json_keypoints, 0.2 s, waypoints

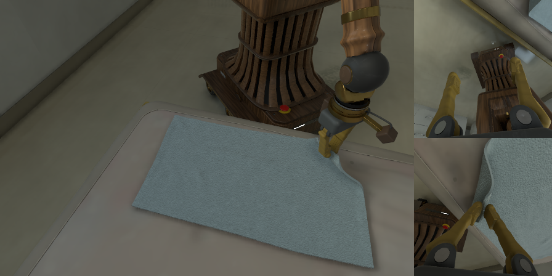R 548 -239 69, 0 0 -100, 3 -100 0, 6. L 409 51 370, 0 0 -100, 0 -100 0, 100. Camera 795 -629 567, -61 24 -75, 42 91 -5
{"right": {"points": [547.9, -239.2, 189.2, 547.4, -225.8, 69.2, 548.2, -251.5, 69.1]}, "left": {"points": [409.2, 50.6, 490.4, 409.3, -9.3, 370.3, 409.1, 110.7, 370.5]}}

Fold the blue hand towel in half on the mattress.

{"right": {"points": [546.1, -303.1, 185.0, 545.8, -289.3, 65.0, 545.9, -316.3, 64.9]}, "left": {"points": [409.1, 50.5, 490.3, 409.3, -9.3, 370.2, 409.1, 110.7, 370.3]}}
